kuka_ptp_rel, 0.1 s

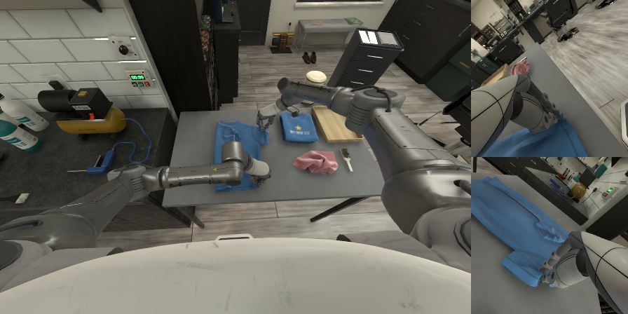R joints 66 39 -78 56 127 -56 -79, 713 -187 42, 0 5 -100, 0 100 5, 0, tips 17 40 136, 25 52 135, 4 51 135, -11 51 131. L joints 40 22 -74 114 43 -61 2, 403 -120 34, 0 0 -100, 1 100 0, 0, tips 17 -43 134, 27 -54 136, 6 -53 136, -11 -51 131. Torso joints 818. Base. Camera 126 -5 683, 54 -3 -84, -5 -100 0

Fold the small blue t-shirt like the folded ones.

R: PTP_REL {A1 0.85, A2 -0.17, A3 -1.61, A4 -0.11, A5 1.07, A6 0.83, A7 -0.26}
L: PTP_REL {A1 -0.08, A2 0.04, A3 -0.04, A4 0.08, A5 -0.10, A6 -0.01, A7 0.03}
